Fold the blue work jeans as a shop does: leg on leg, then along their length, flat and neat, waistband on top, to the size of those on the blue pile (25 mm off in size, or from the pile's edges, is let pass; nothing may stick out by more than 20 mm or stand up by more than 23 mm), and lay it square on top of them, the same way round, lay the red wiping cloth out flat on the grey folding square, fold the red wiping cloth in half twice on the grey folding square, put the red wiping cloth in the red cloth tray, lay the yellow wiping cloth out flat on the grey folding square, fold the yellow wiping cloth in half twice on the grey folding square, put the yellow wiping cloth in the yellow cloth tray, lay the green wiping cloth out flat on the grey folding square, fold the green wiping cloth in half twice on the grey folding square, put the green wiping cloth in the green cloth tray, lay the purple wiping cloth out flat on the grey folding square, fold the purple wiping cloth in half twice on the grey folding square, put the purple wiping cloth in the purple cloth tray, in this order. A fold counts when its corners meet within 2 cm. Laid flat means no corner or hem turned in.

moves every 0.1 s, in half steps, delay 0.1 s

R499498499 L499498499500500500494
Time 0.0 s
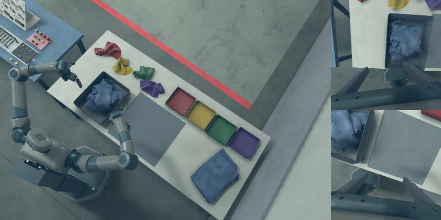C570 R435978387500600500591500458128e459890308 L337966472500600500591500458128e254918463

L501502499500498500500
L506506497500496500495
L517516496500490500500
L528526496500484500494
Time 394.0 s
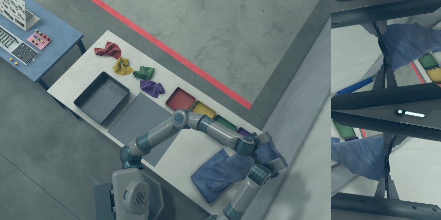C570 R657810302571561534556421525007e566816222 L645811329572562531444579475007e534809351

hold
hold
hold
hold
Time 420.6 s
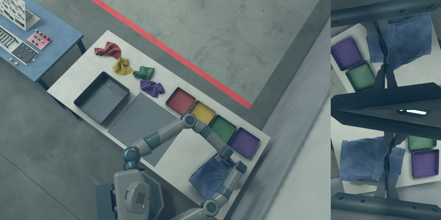C570 R644987309504600508577492563007e582909242 L625988333507600505423509437007e552900377

R494496495
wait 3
R494496492 L497496494
R492496488 L497496489 B502501501
R491496483 L495496485 B503503502
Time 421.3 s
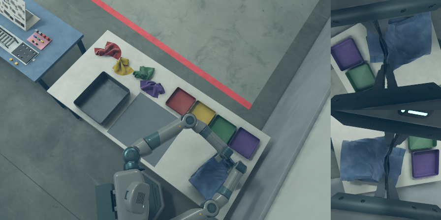C570 R644987309504600508577492563007e583909241 L625988333507600505423509437007e552900377

R492498479500502500500 L496498480 B504504503
R490498475 L495500476500502500500 B504504504
R487496467 L492498471e513498482 B506505505
R485496460501502501500e519494452 L490496464500504500500 B507506505
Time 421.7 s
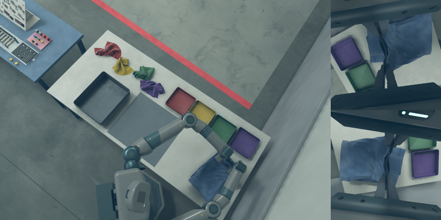C570 R644987310505600508577492563007e586909239 L625988334507600505423509437007e553900378

R485496454 L490496458 B508507505
R485498451501504501500 L489496455500504500500 B508508506
R483496447499504501500 L488496451 B509509508
R482496443499504501500 L486496447500504500500 B510509508
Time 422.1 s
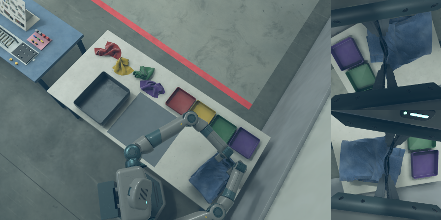C570 R645987310505600508577491563007e592908235 L625988334507600505423509437007e555899381

R482496440499504501500 L486496444500504500500 B511509508
R481498434 L486498438500504500500 B512510509
R481498431501504501500 L486498436500504500500e523500466 B512511509
R478498432500504500500 L484498434500506500500 B512511509
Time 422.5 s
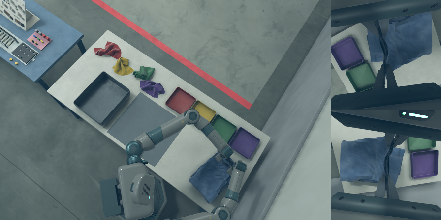C570 R645987311505600508577491563007e600907231 L625987334507600505423509437007e558899385

R478498429499506501500 L484496434500506500500 B513511510
R476498429499506501500 L481496431500506500500 B513512510
R478498426499506501500 L484496431500506500500 B513512510
R478498426e505494426 L484498431 B513512510
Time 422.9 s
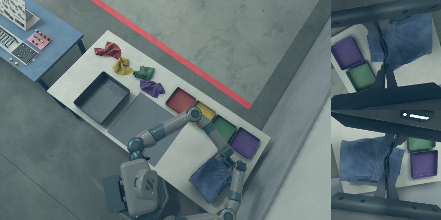C570 R645987311505600508577491563007e607906228 L626987335507600506423509437007e562898388

R477496427500504503500 L483496430500506500500e524502459 B513511510
R480496427500506503500 L483498430 B513511510
R478496429 L484496431500506500500 B512511510
R478498429499506501500 L484498434 B512511509
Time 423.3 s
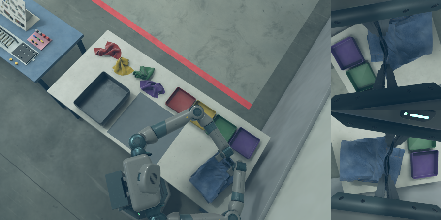C570 R645987311505600508577491563007e613904226 L626987334507600506423509437007e565898392

R477500433 L484498437500506500500 B512511509
R480498436500504500500 L485496440 B512510509
R482498440500504500500 L485498443500504500500 B511510508
R482498443 L486498447500504500500e518500465 B510509507
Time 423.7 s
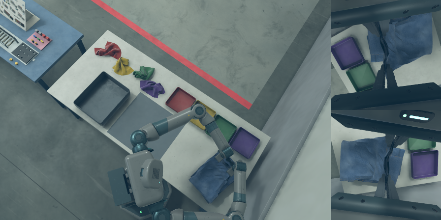C570 R645987311505600508577491563007e617903225 L626987334507600506423509437007e569899394

R482496446499504501500 L486498450 B509508507
R482496451499504501500 L488496454499504499500 B508507507
R485496457 L488496457 B507507506
R487498461 L490496464499504499500 B507506505
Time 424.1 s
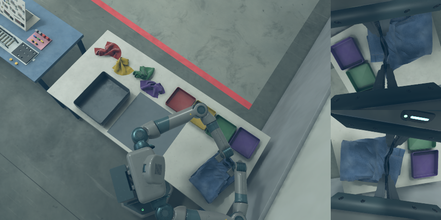C570 R645987310504600508577491563007e621903223 L626988334507600506423509437007e572898396

R489498468500502500500 L490498469 B506505504
R490498472 L492498476 B505504503
R490498478499502501500 L493498478 B503503503
R492496482 L494496483 B502502502
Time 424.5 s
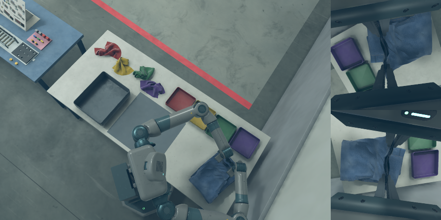C570 R645987309505600508577491563007e622903222 L626987333507600506423509437007e573899397

hold
L496498496
R496498499500500500500
R497498500
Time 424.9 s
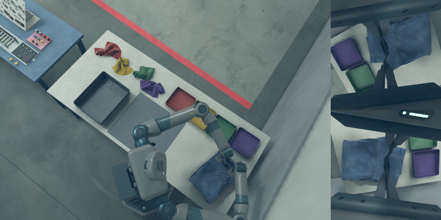C570 R644987308504600508577492563007e622903222 L625987332507600506423509437007e574899397

hold
hold
R500500506 L500500506
R505504510499500501500 L505502510499500501500
R514508518497500503500 L515508516497500503500
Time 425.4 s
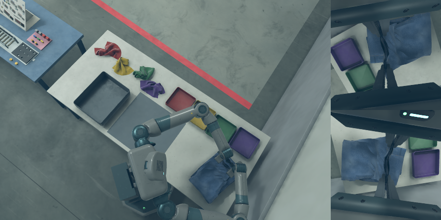C570 R644987308504600508577492563007e622903222 L626988332507600506423509437007e574899397

R522514523497500506500 L522514523497500506500
R530518530496500507500 L530518530496500507500
R535522532496500507500 L531522534496502507500
R536524535496500507500 L533522535496502507500
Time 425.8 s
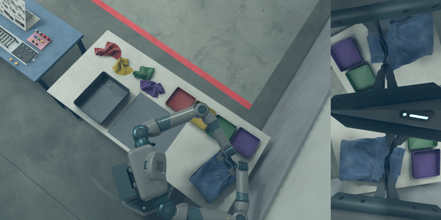C570 R648989311502600507578494563007e623905226 L629990335505600504423506437007e574901397

R535526532496502507500 L531522537496502507500
R534526531496502507500 L531524534496500507500
R532528530496500507500 L530526530496500507500
R532532530496500507500 L531530528495500509500
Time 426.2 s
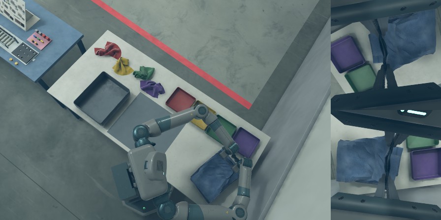C570 R654994316497600505578499563007e624908236 L634994340500600502422501438007e574905396

R531538528495500509500 L531536528495500509500
R531538528495500509500 L531538528495500509500
R528536526495500509500 L528536528496500507500
R522530520 L521530522497500506500
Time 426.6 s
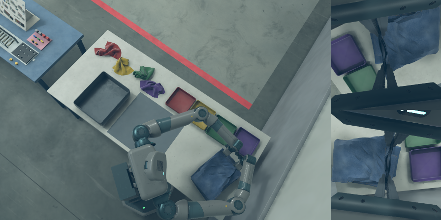C570 R659999321492600502578505563007e623913247 L640999345495600499422495438007e575911392

R515522513496500504500 L515520516499500504500
R507512507
L502504504
R499500501
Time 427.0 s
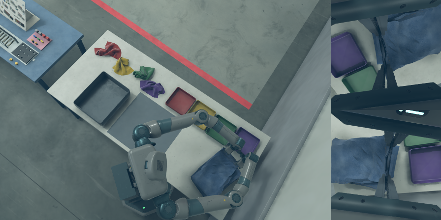C570 R663999323488599500578509563007e622916255 L643999348491600498422492438007e576915389

hold
hold
hold
hold
hold
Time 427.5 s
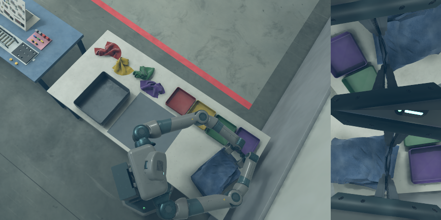C570 R663999324489599500578509562007e622917256 L643999348491600498422492438007e576915388

R497496503 L497496503
R499496504 L496496504
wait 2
R497498500
hold
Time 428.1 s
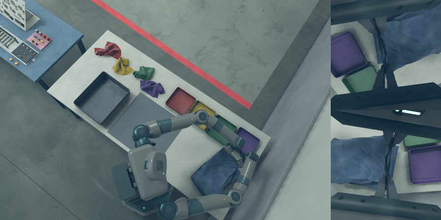C570 R663999324489599500578509562007e621917257 L643999348491600498422492438007e576915389

hold
R491492495501500499500 L491490498
R485484489503500497500e505486480 L484484491500500497500e500486506
R476470481503500494500 L474470481503500494500
R466456475504500493500 L465456473505500491500
